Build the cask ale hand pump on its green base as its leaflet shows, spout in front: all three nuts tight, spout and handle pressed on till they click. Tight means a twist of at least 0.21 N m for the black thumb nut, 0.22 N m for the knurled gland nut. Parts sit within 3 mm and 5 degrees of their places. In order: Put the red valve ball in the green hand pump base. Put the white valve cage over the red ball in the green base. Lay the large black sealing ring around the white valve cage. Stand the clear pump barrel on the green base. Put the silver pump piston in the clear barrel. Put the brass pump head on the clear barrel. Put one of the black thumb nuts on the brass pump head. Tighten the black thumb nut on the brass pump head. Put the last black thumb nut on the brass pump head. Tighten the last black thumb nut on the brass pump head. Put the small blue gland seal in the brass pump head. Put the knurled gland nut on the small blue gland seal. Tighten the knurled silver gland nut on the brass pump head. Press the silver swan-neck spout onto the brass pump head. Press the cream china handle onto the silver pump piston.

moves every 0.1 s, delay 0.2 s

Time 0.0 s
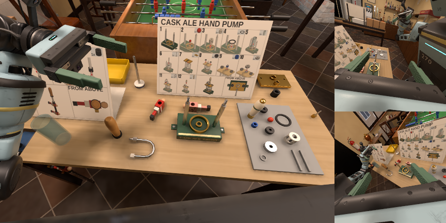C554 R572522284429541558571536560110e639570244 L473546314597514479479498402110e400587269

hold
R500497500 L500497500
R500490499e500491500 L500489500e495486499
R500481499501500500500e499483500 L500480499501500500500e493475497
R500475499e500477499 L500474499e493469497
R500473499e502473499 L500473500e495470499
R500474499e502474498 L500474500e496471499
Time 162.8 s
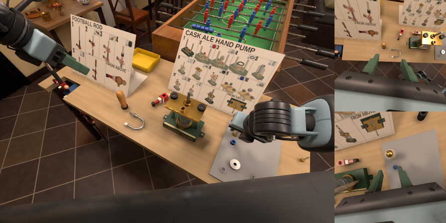C554 R566623317513592537590505456040e631559274 L437566339532587539578500437060e370545264

R504518503502494496500
R501515501
R500507501500499500500
hold
hold
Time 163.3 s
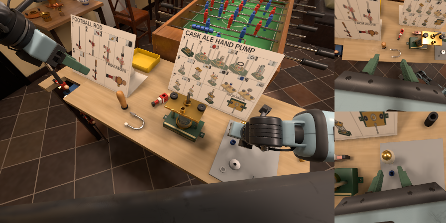C554 R569632319515590541594500466040e631562273 L437566339532587539578500437060e370545264

R499506499
R499513499
R499518499
R499518500
R499515500
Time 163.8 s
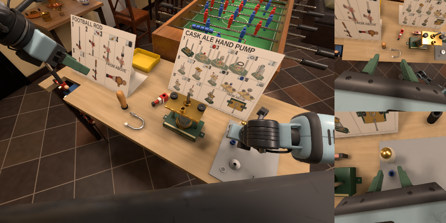C554 R568637318515590541594500467040e630564273 L437566339532587539578500437060e370545264

R500511500
R500506499
hold
R500500500
R500500500500500500487
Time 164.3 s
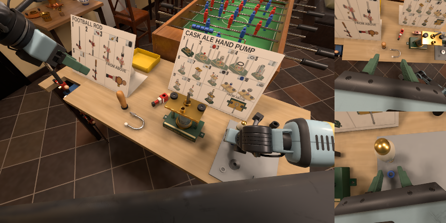C554 R568642318515590541594500467040e629566273 L437566339532587539578500437060e370545264

hold
hold
hold
R500500500500500500483
hold
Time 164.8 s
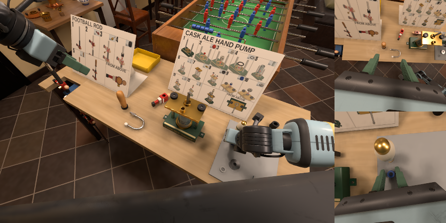C554 R568642318515590541594500467027e629566273 L437566339532587539578500437060e370545264

hold
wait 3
R500492500
R498483500500499500500e502491502
R491478497500497500500
R484476494499494500500
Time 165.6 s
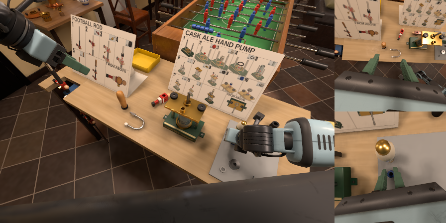C554 R568638318514590541594500467019e630564274 L437566339532587539578500437060e370545264

R478469496499491500500
R475462500499489500500
R474458505498489500500e491485518
R474456510498489500500e490483520
R474455513499489500500e487482521
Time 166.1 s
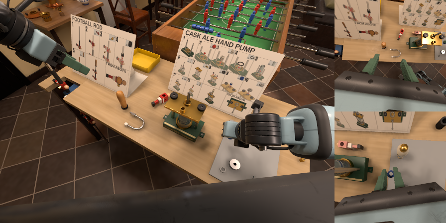C554 R556620317507591541599500483019e627559279 L437566339532587539578500437060e370545264

R473457514500489500500
R473457517500488500500
R473459520500488501500
R470462523500488501500
R467466524501487500500
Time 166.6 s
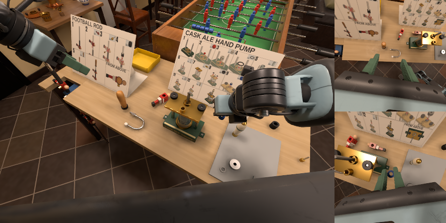C554 R542597326498591541600500505019e619550290 L437566339532587539578500437060e370545264

R463472524501487500500e473485522
R461477524501487501500e471487521
R463486520502488501500e473493517
R469495514502489501500
R480503507502493501500
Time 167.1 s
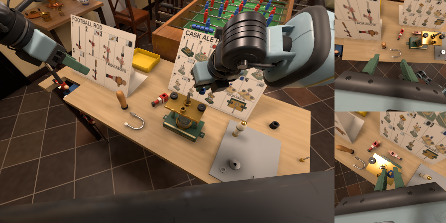C554 R521583339487590541595500530019e604544302 L437566339532587539578500437060e371545264

R491509502501497500500
R497506500
hold
hold
R500505500
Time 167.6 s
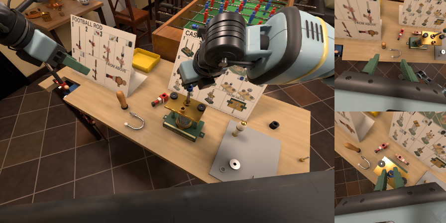C554 R517585340485590541594500535019e600545304 L437566339532587539578500437060e370545264

R500510500
R500514500
R499517499
R499520499
R500522500
R500519500
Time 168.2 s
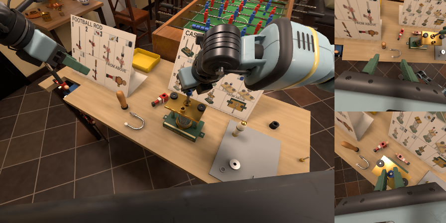C554 R516593339485590541594500535019e600550303 L437566339532587539578500437060e370545264

R500514500
R499507499
hold
hold
R500501500
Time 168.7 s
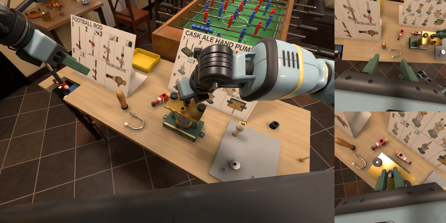C554 R516599339485590542594500535019e600553303 L437566339532587539578500437060e370545264

R500502500
R501504500
R501505500
R500505500
R500505500
hold
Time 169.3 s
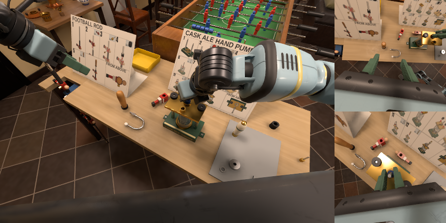C554 R517601339485590541594500535019e601554302 L437566339532587539578500437060e370545264

hold
hold
R500500500500500500514
R500500500500500500512
hold
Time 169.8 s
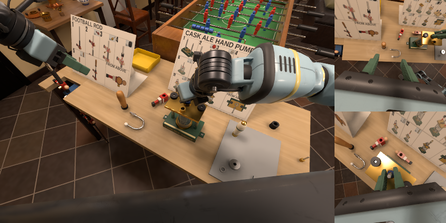C554 R517602339485590541594500535027e601555302 L437566339532587539578500437060e370545264

hold
R501495497
R503485492e504490500
R504481490e505487500
R504485491499499499500
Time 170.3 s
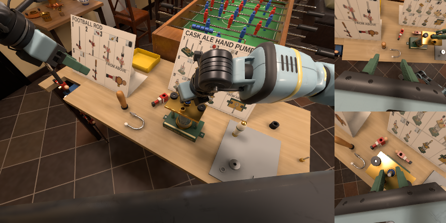C554 R517599338485590541594500535031e602553302 L437566339532587539578500437060e370545264

R506491487498496498500
R511495478497493496500
R518501469495490493500
R525507462494487492500
R530515461493485492507
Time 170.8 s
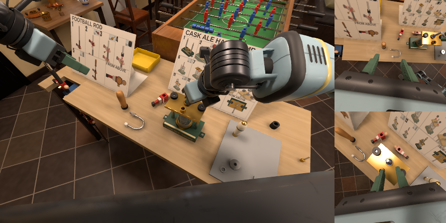C554 R522594327487592536590496544031e607549300 L437566338532587539578500437060e370545264

R533521465493485492500
R535526470493485493510e528501476
R536529474493485493500e528502474
R536530477493485494509
R536532477492485494500
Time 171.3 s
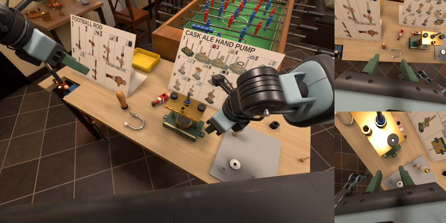C554 R540606310492597522573491568048e621550288 L437566339532587539578500437060e370545264

R536531478492485494500
R534531478492485495500
R530529478492485496500
R525527479493486496500
R517524484495489497500
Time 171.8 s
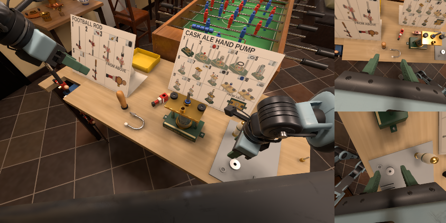C554 R559623298497600506550496586057e633553274 L437566339532587539578500437060e370545264

R509522492497494499500
R503516498498498499500
R500508500
hold
hold
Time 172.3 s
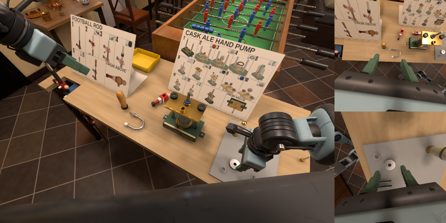C554 R564632294500600500540500591057e634556271 L437566339532587539578500437060e370545264

hold
R499506500
R498513500
R498518499e498504504
R500518499
R500514500
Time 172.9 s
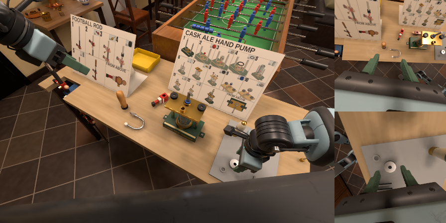C554 R563637293500600500541500591057e633558272 L437566339532587539578500437060e370545264

R500511499
R500506500
hold
hold
R500500500500499500489
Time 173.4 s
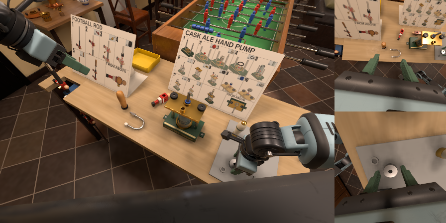C554 R563642293500600500541500591057e632559273 L437566339532587539578500437060e370545264

hold
hold
hold
R500500500500500500482
hold
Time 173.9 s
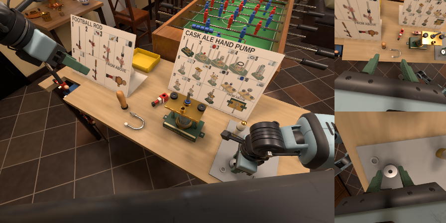C554 R563642293500600500540500592046e632559273 L437566339532587539578500437060e370545264

hold
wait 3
R500487500500498500500
R498473502500495500500
R492462507500490500500
R486457512500485500500
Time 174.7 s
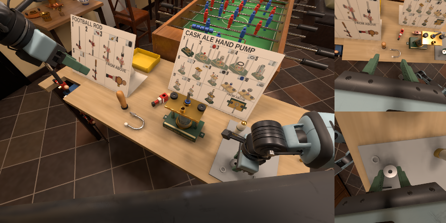C554 R562635294500600500535500594036e633557273 L437566339532587539578500437060e370545264

R482456516500482500500e491483519
R480457519499482500500
R479457521499482500500
R477457522500481500500
R476460523500481500500
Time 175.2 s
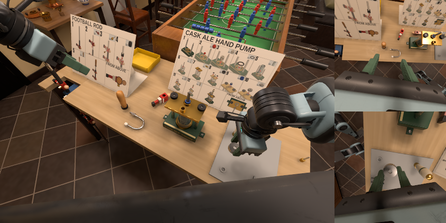C554 R553613302500600500506500600036e627549282 L437566339532587539578500437060e370545264

R474462524500482500500
R472463526500482500500e472481526
R471466528500482500500
R470470530500482500500
R468475532500482500500
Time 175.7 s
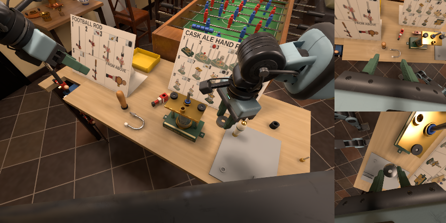C554 R537591317500600500468501595036e613540296 L437566339532587539578500437060e370545264

R466481534501482500500
R466486534501482501500
R470492530501484501500
R476498525501487500500
R486506515501492500500
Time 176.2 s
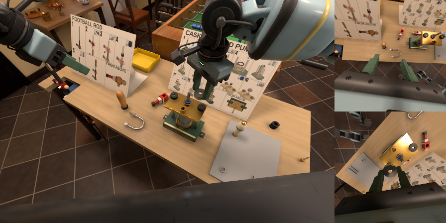C554 R521583333500600499442500581036e594536307 L437566339532587539578500437060e371545264

R494511507500496500500
R499508502
hold
hold
R500504500
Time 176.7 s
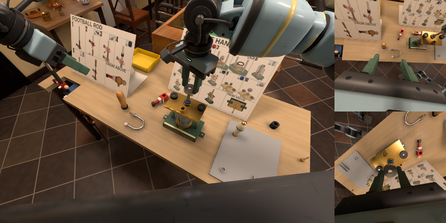C554 R517586337500600500435500576036e589537308 L437566339532587539578500437060e370545264

R500509501
R500513501
R500515501
R500519501e500506500
R501521501
R501518500
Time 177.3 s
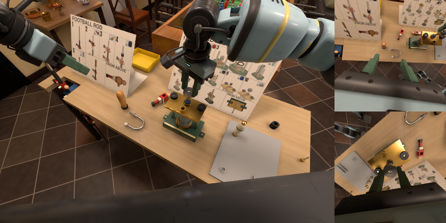C554 R517592337500600500435500576036e589541308 L437566339532587539578500437060e370545264

R501513499
R500506500
hold
hold
R499500499
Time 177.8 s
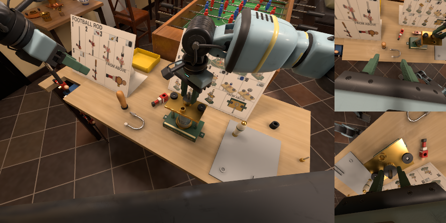C554 R518599338500600500435500576036e589543308 L437566339532587539578500437060e370545264

R499501499
R500503500
R501504500
R501505500
R500505500
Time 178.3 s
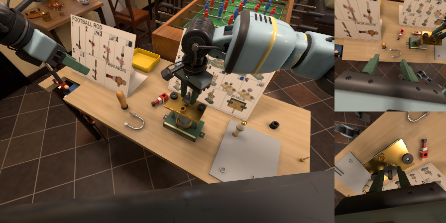C554 R518600338500600500435500576036e589544308 L437566339532587539578500437060e370545264

hold
hold
hold
R500503499500521500500
R500503499500542500500
R500503499500550500500
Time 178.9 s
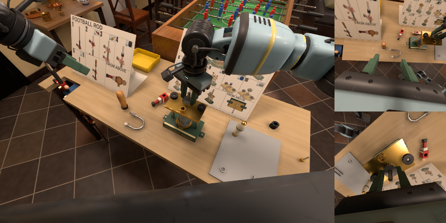C554 R517601338500600500438500579036e589544308 L437566339532587539578500437060e370545264

R500503499500551500500
R500503499500551500500e500500500
R500503499500552500500
R500503499500552500500
R500503499500552500500
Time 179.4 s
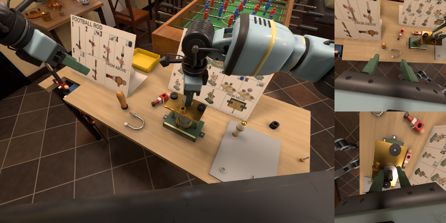C554 R517601338500600500525500597036e589545308 L437566339532587539578500437060e370545264

R500503499500552500500
R500503499499551500500
R500503499499552500500e500500500
R499503499499551500500
R499502499500552500500
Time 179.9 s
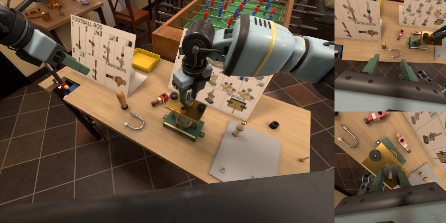C554 R517601338500600500596500526036e589546308 L437566339532587539578500437060e370545264

R499502499500552500500
R499502499499552500500
R499502499499551500500
R499502499500551500500
R499502499500551500500e500501500
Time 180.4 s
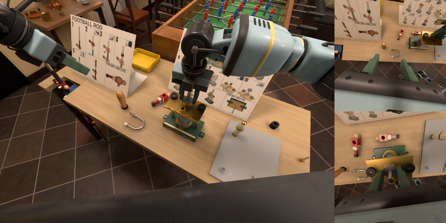C554 R517601338500600500583500444036e589547308 L437566339532587539578500437060e370545264

R499502500500551500500
R499502500500548501500
R499502500500530501500
R499502500500511500514
R499502500500503500508
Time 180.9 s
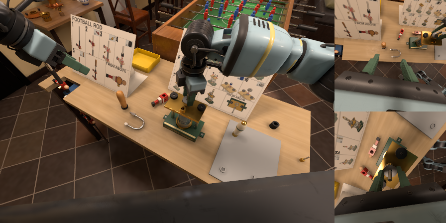C554 R517601338500600500508500400036e589548308 L437566339532587539578500437060e370545264

R500501500500497500500
R500500500500478500500
R500500500500459500500
R500500500500450500500
R500501500500449500500e501496500
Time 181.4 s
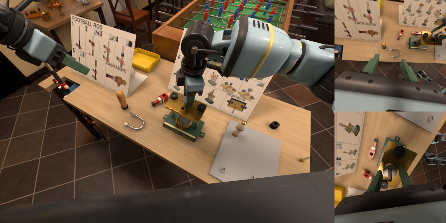C554 R517602338500600500534500406044e588548308 L437566339532587539578500437060e370545264

R500501500500449500500
R501501500500448500500
R501501500500448500500
R500501500500449500500
R500501499500448500500
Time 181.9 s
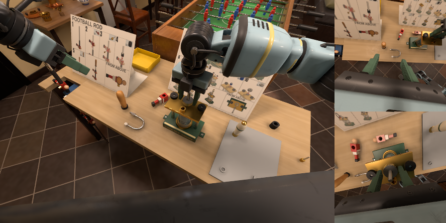C554 R518602337500600500597500475044e589547308 L437566339532587539578500437060e370545264

R500501499500452500500
R500500500500470500500
hold
R500500500
R500500500500500500500
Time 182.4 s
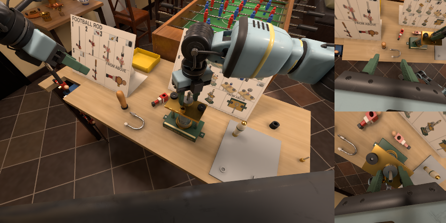C554 R517602337500600500592500539044e589547308 L437566339532587539578500437060e370545264

R500500500500500500484
hold
hold
hold
R500500500500511500500e500497500
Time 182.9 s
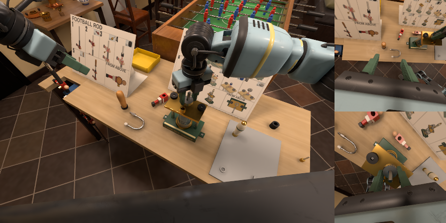C554 R518602337500600500592500539037e589547308 L437566339532587539578500437060e370545264

R500500500500530500500
R500500500500544500500
R500500500500549500500
R500500500500549500500
R500500500500549500500
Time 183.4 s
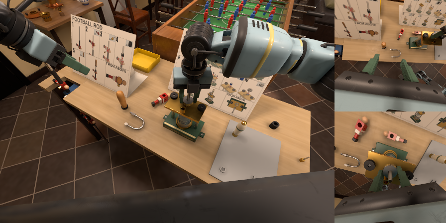C554 R517602337500600500599500483037e589547308 L437566339532587539578500437060e370545264

R500500500500549500500e501499500
R500500500500549500500
R500500500500549500500
R500500500500550500500
R500500500500538500500
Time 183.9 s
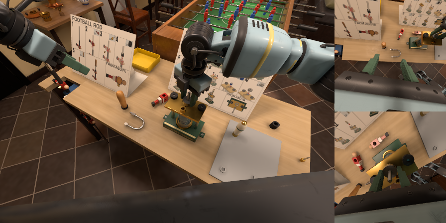C554 R517602337500600500547500412037e589547308 L437566339532587539578500437060e371545264

R500500499500519500500
R500500499500505500514
R500500499500500500507
hold
hold
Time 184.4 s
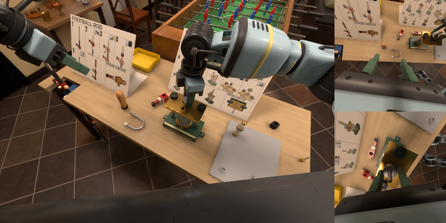C554 R517602337500600499513499401045e589548308 L437566339532587539578500437060e370545264

R500500501500489500500
R500500501500470500500
R500500500500456500500
R500500499500451500500
R500500500500451500500e501495500
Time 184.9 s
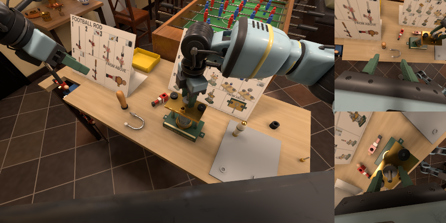C554 R517602337500600500550500413044e588548308 L437566339532587539578500437060e370545264

R500500500500451500500
R500499501500451501500
R500500500500451501500
R500500500500451500500
R500500500500451500500
